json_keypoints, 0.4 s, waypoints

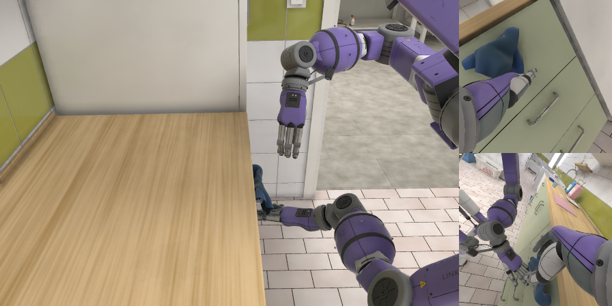R 380 -298 901, 0 0 -100, 24 97 0, 48, tips 15 15 125, 21 78 125, 4 78 126, -13 79 121. L 398 -258 636, 31 -13 -94, -87 36 -34, 28, tips 55 -104 75, 26 -141 100, 5 -153 102, -18 -146 93. Camera 538 534 1418, 0 -84 -54, -100 1 -2
{"right": {"points": [379.1, -298.3, 1020.9, 371.3, -331.1, 900.8, 387.9, -265.3, 900.9], "thumb": [14.8, 15.3, 124.7], "index": [21.3, 78.2, 125.1], "middle": [4.0, 78.2, 125.5], "ring": [-12.6, 78.8, 121.4]}, "left": {"points": [360.2, -243.0, 748.5, 376.9, -249.7, 627.4, 418.7, -266.8, 643.6], "thumb": [55.2, -103.8, 74.6], "index": [26.3, -140.8, 100.4], "middle": [5.3, -152.8, 102.1], "ring": [-18.1, -146.0, 93.2]}}

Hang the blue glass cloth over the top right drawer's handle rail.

{"right": {"points": [382.5, -306.6, 1055.3, 374.3, -339.2, 935.3, 390.7, -273.8, 935.4], "thumb": [14.9, 15.7, 124.5], "index": [21.2, 77.4, 125.6], "middle": [4.1, 77.8, 125.5], "ring": [-12.9, 79.0, 121.5]}, "left": {"points": [365.8, -243.5, 749.5, 380.2, -249.4, 628.0, 423.6, -267.0, 644.1], "thumb": [55.3, -103.9, 74.5], "index": [26.3, -143.0, 97.3], "middle": [2.3, -158.1, 95.3], "ring": [-18.3, -146.7, 94.4]}}
